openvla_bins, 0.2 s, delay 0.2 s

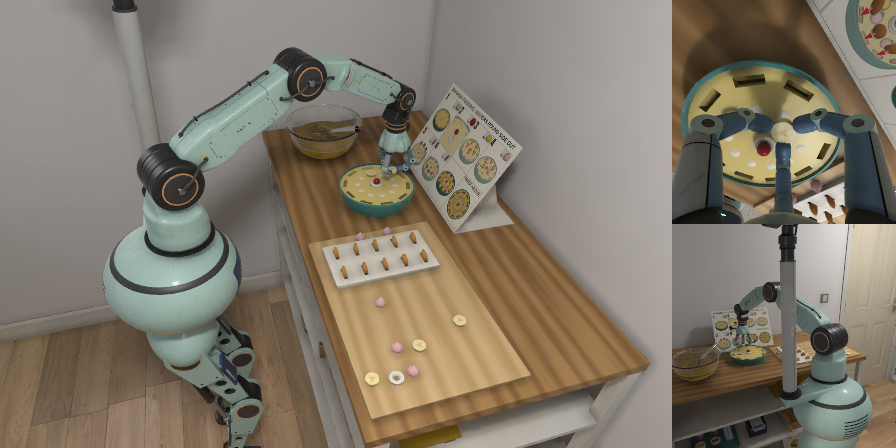R 176 -164 1535, 0 77 64, 53 54 -65, 25, tips 0 -22 132, 17 9 132, -18 9 131. Base. Camera 921, 0 -77 -63

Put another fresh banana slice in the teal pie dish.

129 136 134 128 128 128 19 128 128 128 128 128 128 128 128 128 128 128 128
